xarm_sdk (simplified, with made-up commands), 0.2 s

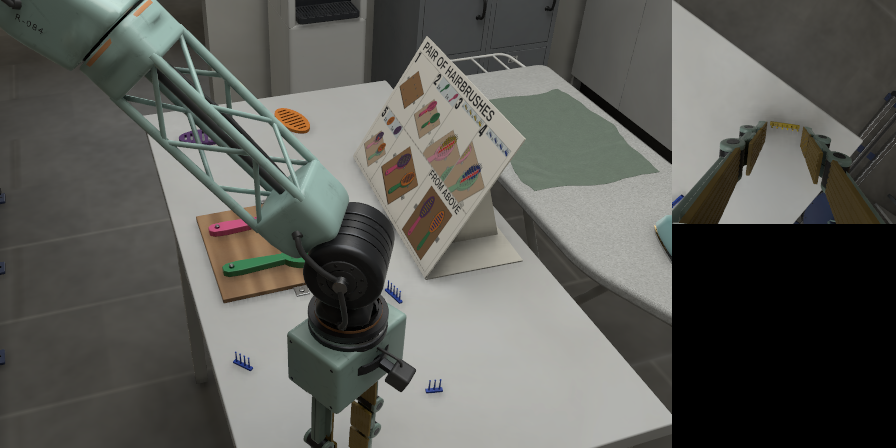R 796 -449 928, 0 0 -100, -88 -47 0, 54. Base. Camera 577 -1039 1779, 26 76 -60, 95 -32 1
arm.set_servo_cartesian([796.4, -449.3, 928.5, -180.0, 0.2, -61.9])
arm.set_gripper_position(263)
base.move(0.0, 0.0, 0.0)

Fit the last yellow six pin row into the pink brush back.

arm.set_servo_cartesian([795.5, -448.8, 916.5, -180.0, 0.2, -62.1])
base.move(0.0, -0.1, 0.0)
